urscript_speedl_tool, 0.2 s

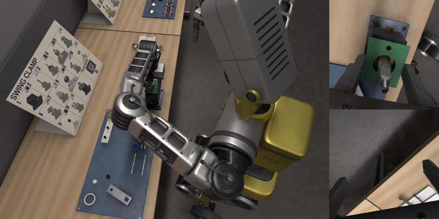R 150 664 765, 0 100 0, -65 0 -76, 110. L -74 786 579, 0 100 0, 99 0 -13, 55. Base. Camera 898, -2 87 50, 100 2 0

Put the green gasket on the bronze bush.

speedl(in_tool([0.000, 0.000, 0.000, 0.00, 0.00, 0.00]), a=5) # right
rq_move(0) # right
speedl(in_tool([0.000, 0.001, 0.076, 0.00, 0.00, 0.00]), a=5) # left
rq_move(151) # left
set_base([0.000, 0.000, 0.00])
